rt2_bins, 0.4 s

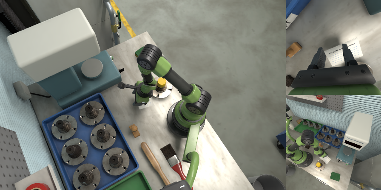R 250 -27 56, 30 9 -95, 31 -95 1, 50. Camera 130 308 1032, 9 -34 -93, -96 -27 0

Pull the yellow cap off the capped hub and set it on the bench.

0 126 123 125 127 130 126 120
